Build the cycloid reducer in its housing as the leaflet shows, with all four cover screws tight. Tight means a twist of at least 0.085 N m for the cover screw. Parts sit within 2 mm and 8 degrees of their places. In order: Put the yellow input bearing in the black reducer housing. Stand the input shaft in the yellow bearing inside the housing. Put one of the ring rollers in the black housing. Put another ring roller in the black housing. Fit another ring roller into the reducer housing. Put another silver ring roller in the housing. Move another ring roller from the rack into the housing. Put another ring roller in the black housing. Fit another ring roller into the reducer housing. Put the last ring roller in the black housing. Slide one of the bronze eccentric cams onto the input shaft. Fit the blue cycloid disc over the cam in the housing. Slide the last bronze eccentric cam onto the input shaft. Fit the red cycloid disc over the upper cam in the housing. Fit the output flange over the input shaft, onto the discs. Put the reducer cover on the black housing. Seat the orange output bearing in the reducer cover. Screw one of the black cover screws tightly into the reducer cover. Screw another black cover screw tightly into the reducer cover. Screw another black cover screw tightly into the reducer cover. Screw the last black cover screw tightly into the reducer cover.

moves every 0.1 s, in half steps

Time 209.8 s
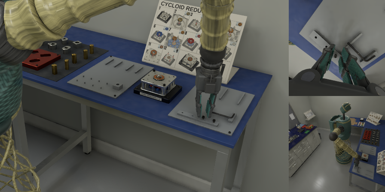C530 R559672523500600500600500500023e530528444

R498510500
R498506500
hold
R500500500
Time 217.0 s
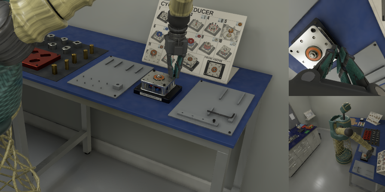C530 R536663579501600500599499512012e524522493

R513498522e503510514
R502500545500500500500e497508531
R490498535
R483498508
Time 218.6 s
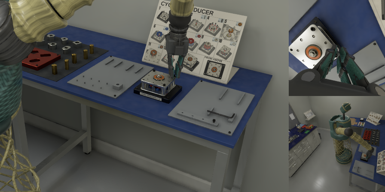C530 R536663579500600500599500512013e524522493

R508500525
R502500543e499514529
R490500537
R480500511
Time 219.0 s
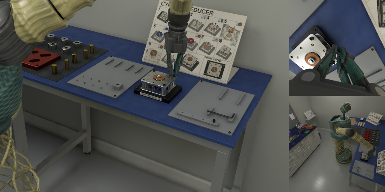C530 R535663585500600500599500512012e524524497

R484498477
R498496457
R514498456
R526500463
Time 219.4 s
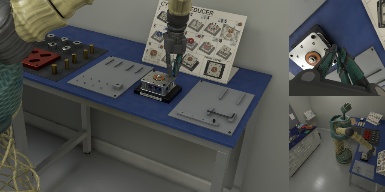C530 R535663584501600503599499513013e524522494

R519498492
R504500534
R490502543e494504534
R480502521
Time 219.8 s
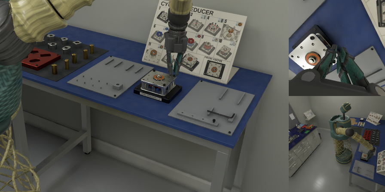C530 R535663584500600500599500511012e524523496

R483502479
R496496458
R511498458
R522498464
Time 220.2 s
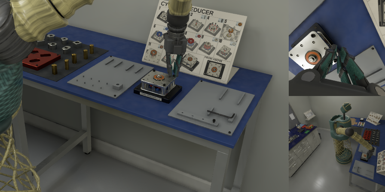C530 R535663581501600502599499513012e524522494

R516496496
R504498536
R489498542
R482496519e493494512
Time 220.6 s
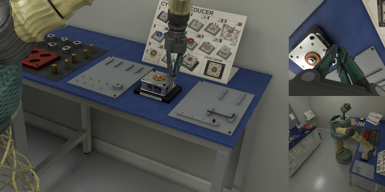C530 R535663584500600500599500512012e524523497

R485496479
R498498455
R512502454
R516502472
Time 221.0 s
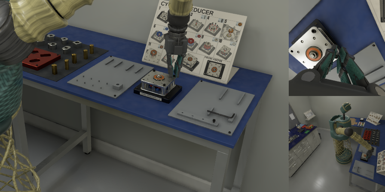C530 R535663580501600501599499512012e524521493

R510502518
R499502548
R489502540
R480500511e496498509
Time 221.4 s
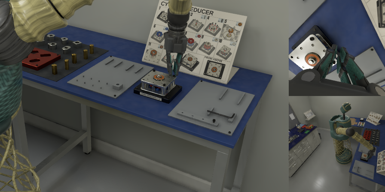C530 R534663585500600500599500512012e523523498

R484498475
R498494457
R513498458
R525500465
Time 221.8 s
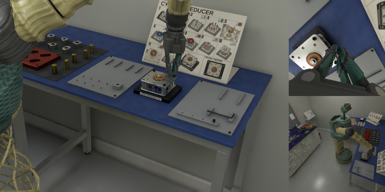C530 R534663584500600504599499513012e524522495

R523500484
R508500517
R491502531
R480502521
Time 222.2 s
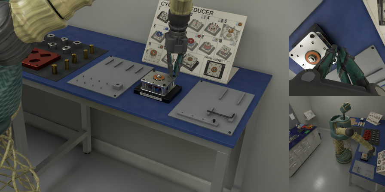C530 R535663584500600500599500511012e524523496

R483500488
R493498461e504492472
R506500464
R516500488
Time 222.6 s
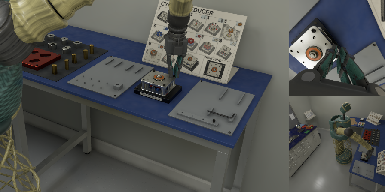C530 R536663579501600501599499512012e524522494

R511498522
R502500543
R491500533
R481500508
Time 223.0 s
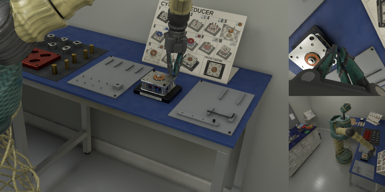C530 R535663585500600500599500512012e524523498

R482498477
R496498458
R511500458
R521500466
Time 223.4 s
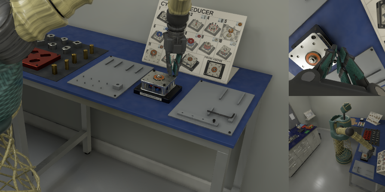C530 R535663582501600502599499513012e524521495

R518502488e507514503
R506500527
R492502535
R480502519
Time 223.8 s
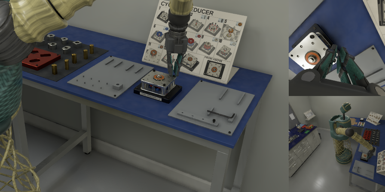C530 R535663584500600500599500511012e524523496

R483500490
R496498472
R503500470
R506502472496502501487
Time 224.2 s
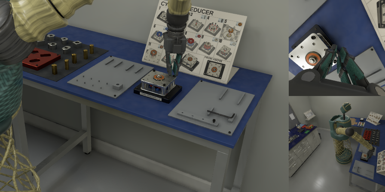C530 R535663583501600502599499513012e524522496

R505502476
R501500485
hold
R500500490
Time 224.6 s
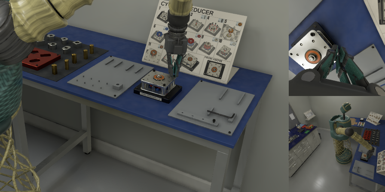C530 R535663582501600502599499512008e524522495

R499500488496500501500
hold
hold
R504500489496540501500e491490512
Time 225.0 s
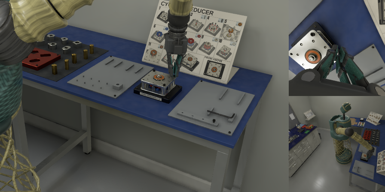C530 R535663582500600502600499508008e524522495

R507500488496582501500e478478530
R507500486496596501500
R503500487496592501500
R499500488496558501500
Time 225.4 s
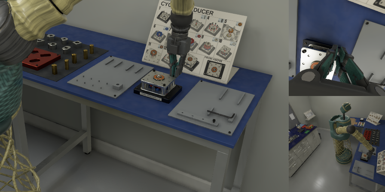C530 R538663581501600502584500446009e518516501

R496500491496522501500
hold
hold
R492500494496502501514
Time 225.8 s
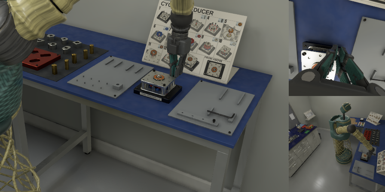C530 R538663581501600501582500442009e517515503

R492500494496500501509
R492500494499500502500
hold
hold
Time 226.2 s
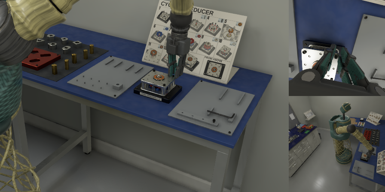C530 R537663580500600500582500442018e517515503

hold
hold
hold
hold
hold
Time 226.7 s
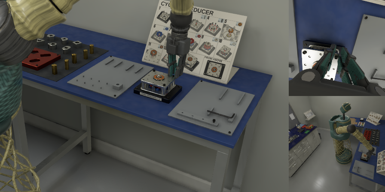C530 R537663580500600500582500442018e517515503

hold
R501480494500494500505
R507466484500488500500
R518472461500482500500e512492444
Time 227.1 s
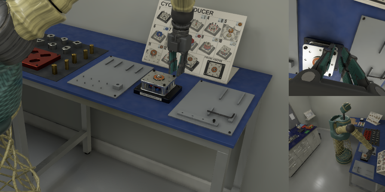C530 R538659578500600500585500447023e517513499

R527488438500476500500e522502427
R537504420500472500500e526508418
R541512410500472500500e526514418
R544516408500472498500e525518414
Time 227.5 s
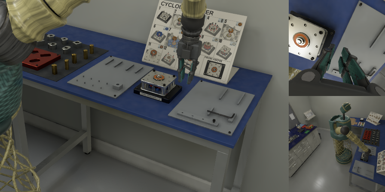C530 R547660560500600501594500466023e522515482

R544516408498472499500e523522413
R544516408498474500500
R547516411500474500500
R547516411500474500500
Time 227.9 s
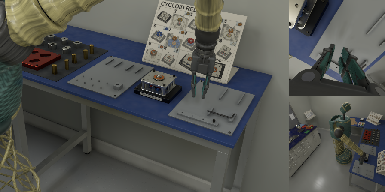C530 R557664540500600501599500486023e527520462

R543516412498474499500e511530413
R538514415498472499500e507530416
R533516421500472500500
R525520441500472500500
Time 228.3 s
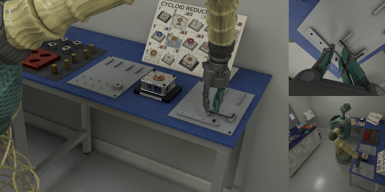C530 R566667521500600501600500508023e529527443

R516524461498474499500
R507516484498486499500
hold
hold
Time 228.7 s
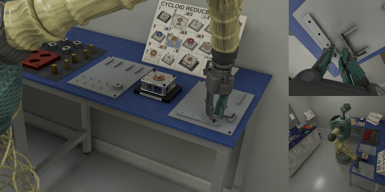C530 R567670518500600500599500517023e530530439

hold
R496506501
R496512499
R498514499
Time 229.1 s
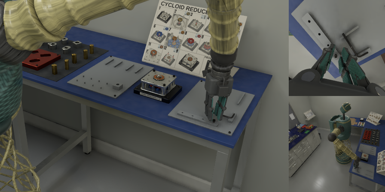C530 R567672518500600500599500517023e530530440

R500512498
R500508500
R500504500
hold
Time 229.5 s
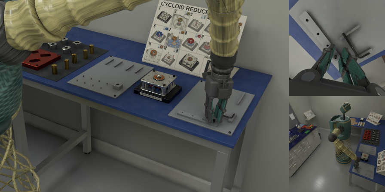C530 R567674517500600500599500517023e531531441

R498500500500500500478
hold
hold
hold
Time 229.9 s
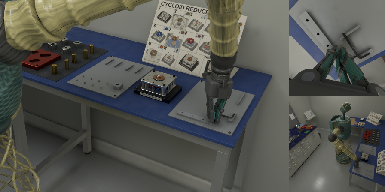C530 R567674517500600500599500517009e531531441

hold
hold
R500478500e494496485
R500458502
R498446500
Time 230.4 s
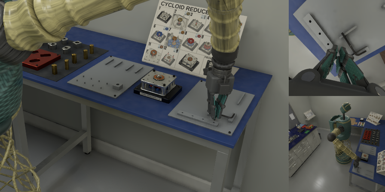C530 R567668518500600500599500517009e529530438

R494448501
R497468503
R500490500
hold
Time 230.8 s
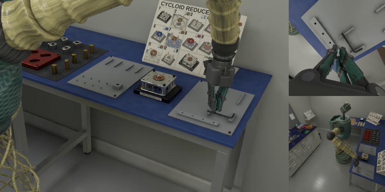C530 R567662518500600500599500517009e527526436

hold
R479494517500490500500e500498502
R459490534500480500500e499490515
R441486548500478498500e499482529
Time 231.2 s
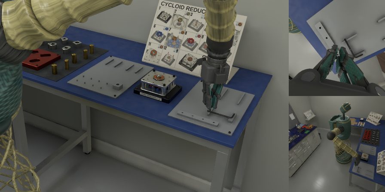C530 R561662522500600500597500526009e527525438

R432484561500478500500
R427482564500478502500
R423482565500478502500e495478548
R421482566502478500500e493480549
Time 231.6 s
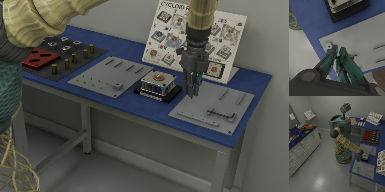C530 R545658536500600500591500542009e526520448

R419484566500478500500e494480553
R421484566500478502500
R423484565500476502500
R423490565500478502500e492484561
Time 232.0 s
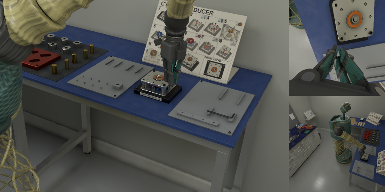C530 R528655550501600500582500557009e524515461

R419494568502478501500e493488567
R421494566502478500500e491490568
R424494563500478500500e489492566
R431500557500478502500e490498564
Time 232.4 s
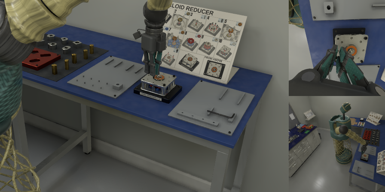C530 R511654564501600500571500570009e521512478

R443510548500478502500e495504557
R462524531502482501500e501514547
R478532520502486501500e506518534
R491522506e506514517
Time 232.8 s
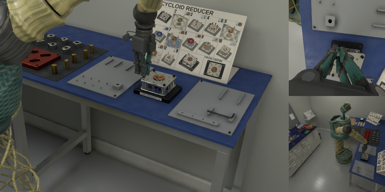C530 R503658570500600500563500578009e521514489

R498506500500498500500e501504504
hold
hold
R500500500
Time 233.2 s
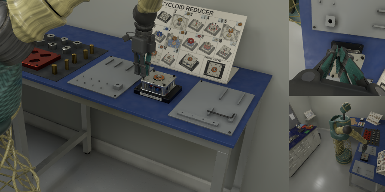C530 R503659571500600500562500579009e521515489

R498504499
R498508499
R500510498
hold
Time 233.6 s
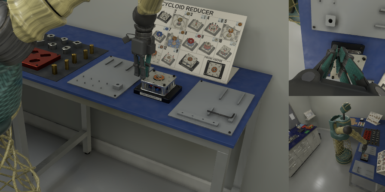C530 R503661570500600500562500579009e521515490

hold
hold
R498506500
R498512500500506500500
R500510502500534500500e492494518
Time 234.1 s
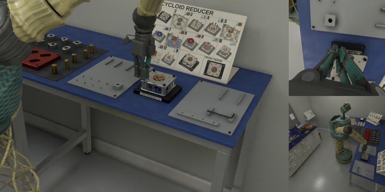C530 R503662570500600500563500577009e521516491

R503504503500564500500e483482523
R505504503500578500500
R504504501500576500514e474478531
R502504500500548500503
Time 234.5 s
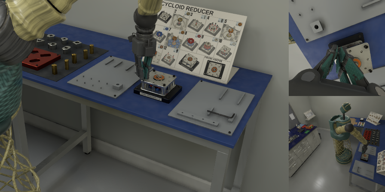C530 R504662571500600500591500542009e516511496

R501504498
R510504500
R513500503
R505500519
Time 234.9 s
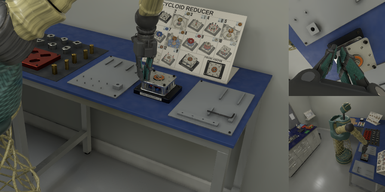C530 R505663571500600500596500529013e516511497

R496500536
R486500530
R481502506
R488500474e496490491
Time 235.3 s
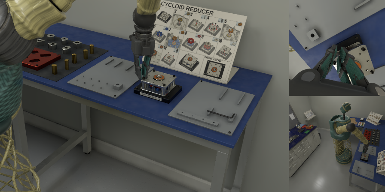C530 R503663575500600500596500529012e514511502

R502498454e505492468
R515498458e511500467
R518498488
R506498525
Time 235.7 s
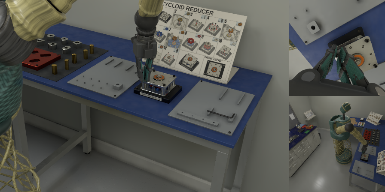C530 R505663569500600501596500529012e516511496

R492500547
R484498537
R481498505
R489498472
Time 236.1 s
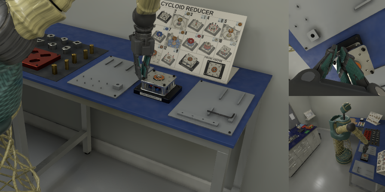C530 R503663575500600500596500529012e514511502

R502498454e505492468
R508498455e511498467
R505496478
R501496496
